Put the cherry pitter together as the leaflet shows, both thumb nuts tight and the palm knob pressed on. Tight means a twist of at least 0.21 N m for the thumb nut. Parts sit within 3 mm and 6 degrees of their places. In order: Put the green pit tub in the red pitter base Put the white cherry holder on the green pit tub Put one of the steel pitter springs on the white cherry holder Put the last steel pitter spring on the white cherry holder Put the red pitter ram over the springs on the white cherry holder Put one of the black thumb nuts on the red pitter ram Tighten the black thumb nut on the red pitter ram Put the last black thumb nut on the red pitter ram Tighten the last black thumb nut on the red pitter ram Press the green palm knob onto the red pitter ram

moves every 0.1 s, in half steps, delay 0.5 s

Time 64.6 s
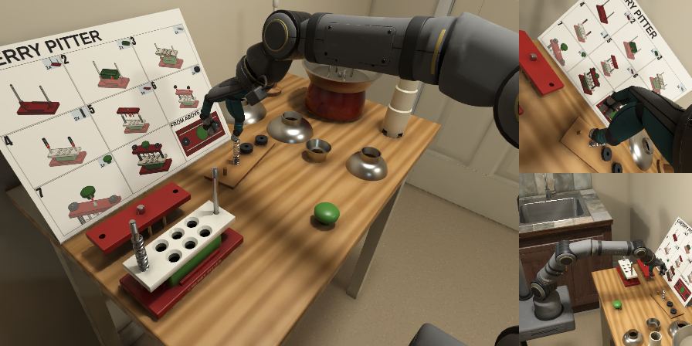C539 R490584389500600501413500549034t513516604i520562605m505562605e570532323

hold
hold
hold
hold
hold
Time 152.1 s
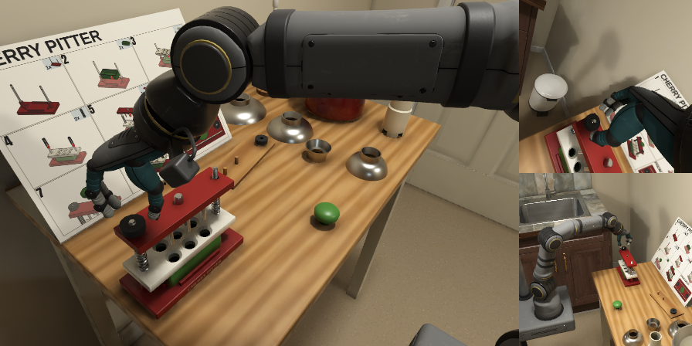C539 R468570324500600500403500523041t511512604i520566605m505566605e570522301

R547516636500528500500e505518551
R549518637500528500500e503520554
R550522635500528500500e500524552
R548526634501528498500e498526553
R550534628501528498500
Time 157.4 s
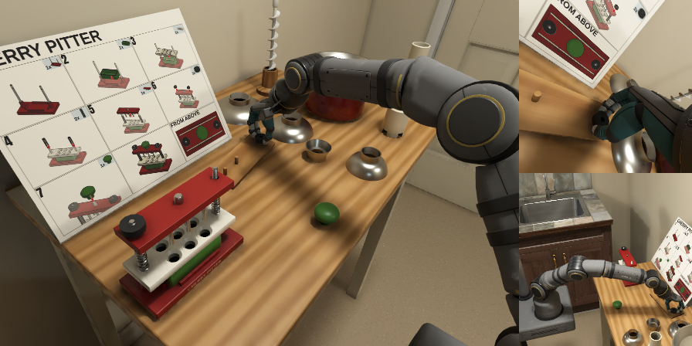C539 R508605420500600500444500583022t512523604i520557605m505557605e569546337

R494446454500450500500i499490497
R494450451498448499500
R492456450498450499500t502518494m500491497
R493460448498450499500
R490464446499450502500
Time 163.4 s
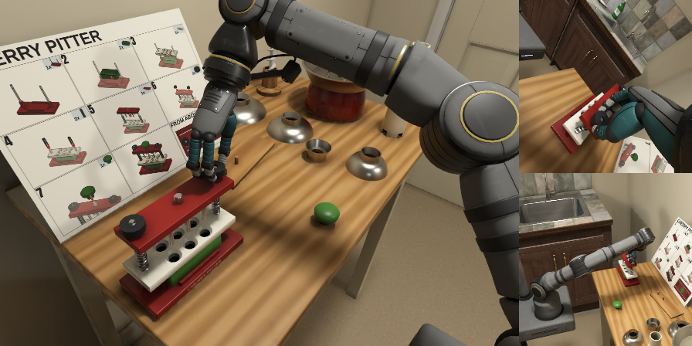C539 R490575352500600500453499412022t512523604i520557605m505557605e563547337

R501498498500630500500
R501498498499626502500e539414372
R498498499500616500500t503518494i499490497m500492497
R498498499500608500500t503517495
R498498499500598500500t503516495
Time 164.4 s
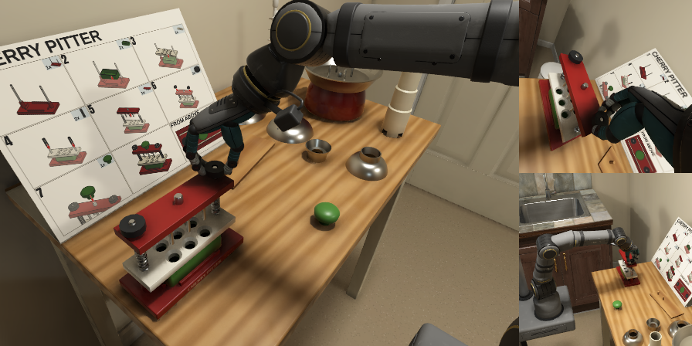C539 R490575350501600500402501519021t512523604i520557605m505556605e580523309

R500498497500590500500t503514496i499493498m500495498
R498498499502598501500t503513497
R496500499503608500500i498491498m500493498
R496500499503618500500t503514496i498490497m500492497
R497500500503628500500
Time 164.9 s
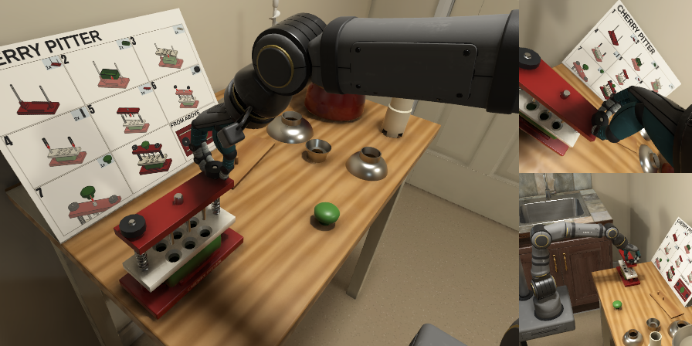C539 R489575350501600500430501572022t512522604i520557605m505556605e573520290

R497500500503636500500
R497500500501634498500i499491498m500494498
R497502500502624497500t502512496i499493498m500495498
R497502500502588497500t501505499i500498499m500498499
R498500499502546497500t501500500i500501500m500501500e452528497
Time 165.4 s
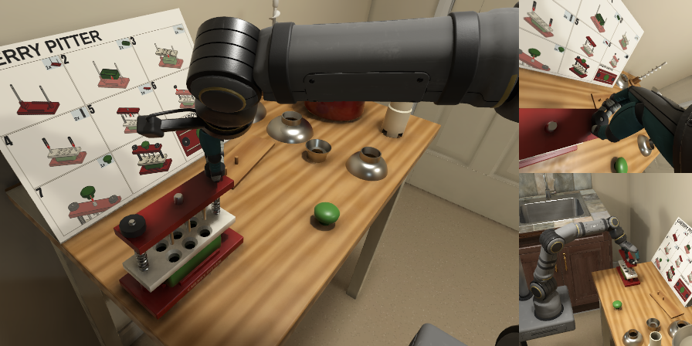C539 R489575350500600499506501600022t512523604i520557605m505556605e567525308

R500500500501486498500t501499500i500502500m500501500
R502498501500436500500t502498500i500502500m500501500
R503498502500396500500t501497500i500502500m500502500
R503496502500378500500t501494500i500505500m500505500
R503496500500372500500t501488500i500510500m500511500
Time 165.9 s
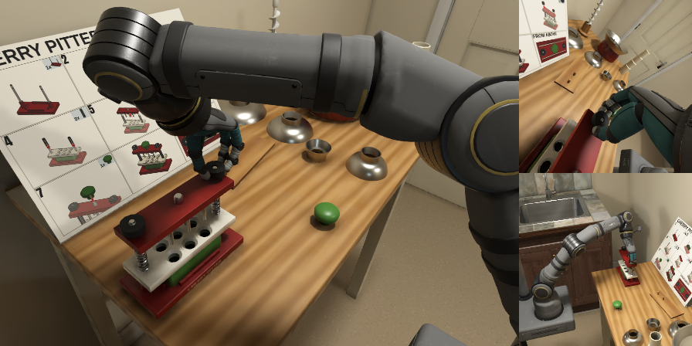C539 R488575351500600500572500569023t511522604i520557605m505557605e550535315

R502496501500372500500t501490500i500508500m500509500
R502498501500378500500t500494500
R499498502500384500500t500499500
R498496503500392500500
R496494505500400503500
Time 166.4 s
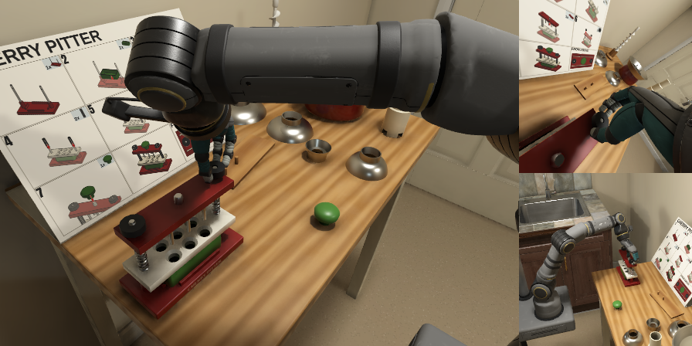C539 R488575351500600500526500597032t512517604i520562605m505561605e559527309

R496494505500404503500
R498496503500408503500
R498496503500406503500
R499498502499404502500
R499500502499400502500
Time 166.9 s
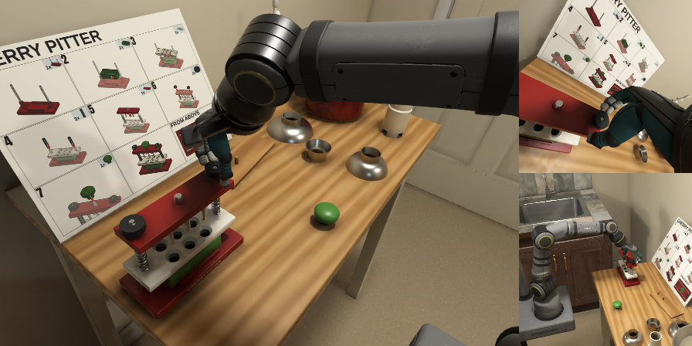C539 R489575350502600500439501579046t513510604i520568605m505569605e573520292

R500500500499394502500
R502500501499386502500e501534617
R502500501499378502500
R500500503497374500500
R500500503498370499500
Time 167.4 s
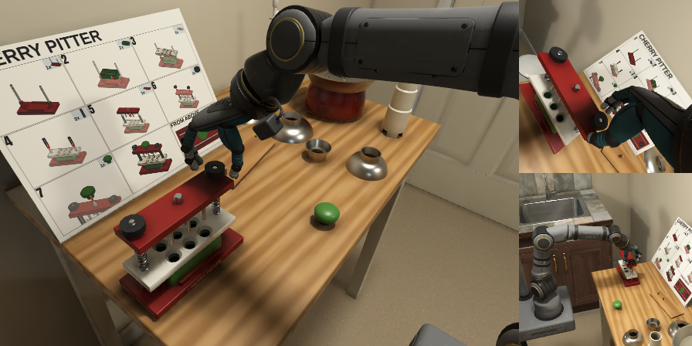C539 R489575350501600501405501530046t513510604i520568605m505569605e574520295

R502504504498374499500
R503504502500384500500t500503500i500498500m500498500
R502506501500420500500t500508500i500492500m500492500
Rt500512500i500488500m500488500
Rt500511500i500489500m500488500
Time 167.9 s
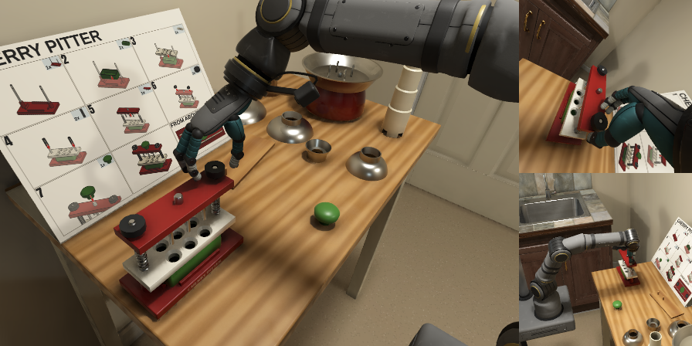C539 R490574351500600501414500448046t513510604i520568605m505569605e573528318

Rt500508499i500497500m500497499
Rt501519495i499492498m500492497
Rt503529488i498486496m499487494
R500498500t504532486i498484495m499485494
Rt503532485i498483494m499483493
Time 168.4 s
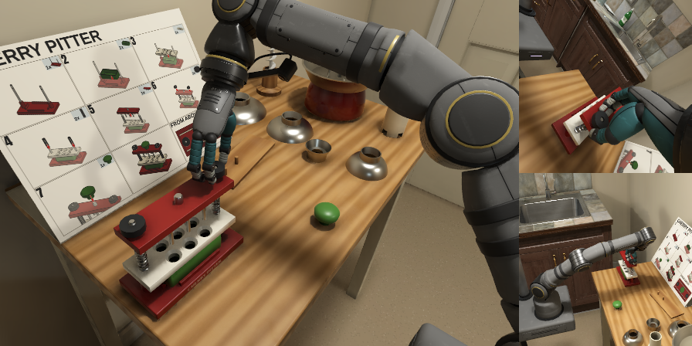C539 R490575352499600500461500408026t513520605i520558605m505559605e558544332

Rt503530487
Rt502527488i498485495m500485494
Rt502524490i498488496m501487495
Rt501521493i498490498m501490497
R500498500500516500500t501516495i498492498m501492498
R498498499500552500500t500515495i498493498
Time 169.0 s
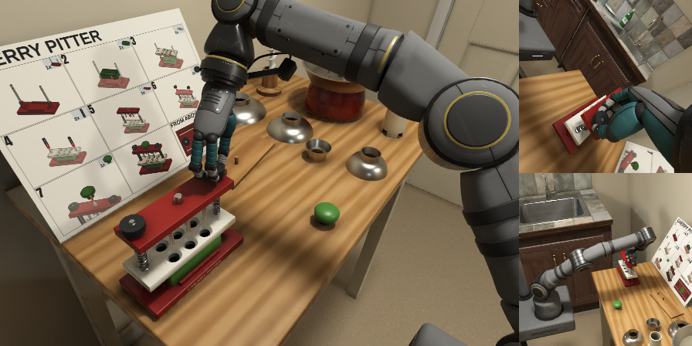C539 R490575352499600500462500408020t513524604i521556605m504557605e558544332

R498498499500588500500t500513496i499494498m500494498
R498498499500614500500t500512497m499494498
R500498500500624500500t500513497
R500498500500624500500t501515496m499494498
R499498502500618500500t502517495i499494499m500493498
R499498502499610502500t502518494i498493498m500492497
R499496502502602501500
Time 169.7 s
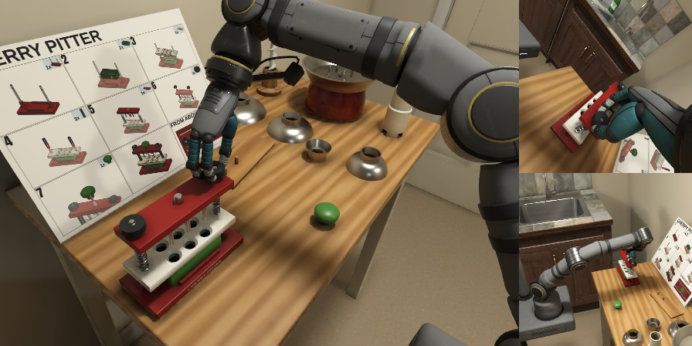C539 R490575351500600501435500424022t513522604i520556605m506557605e568534326

R499496502502594501500t502518495
R498496503502586501500
R500496503502580501500t503519495i499492498m500491497
R500496503500578500500
R500498503500576500500t502518495m500492497
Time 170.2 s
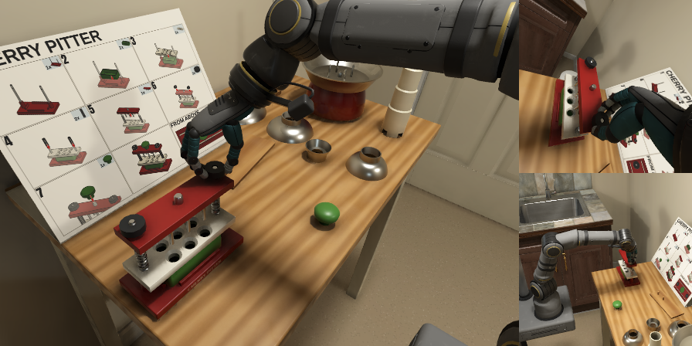C539 R490575350501600500400501499022t512522604i520555605m505557605e574522302

R499498502500576500500t501516495i499492498
R500500503500580500500t501515495i499493498m499492497
R500500503500584500500t501514496m499493497
R502500501502592501500i499494499m499493498
R502500501502600501500
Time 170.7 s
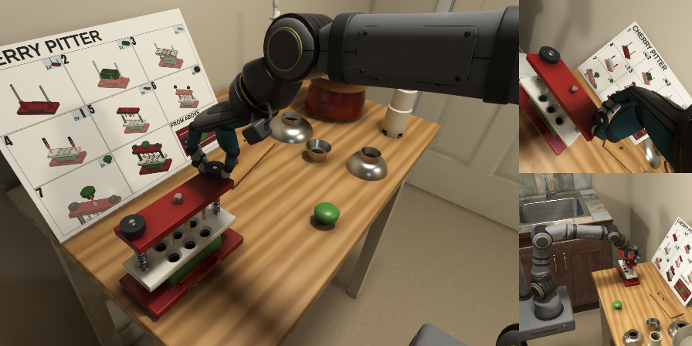C539 R489575350501600500415500552022t513522605i520556605m506557605e574520292

R502500501502610501500t501515496i498493498m500492497
R500500503502618501500e432538587
R500500503501626498500t501513497
R502500501501626498500
R502500501501622498500
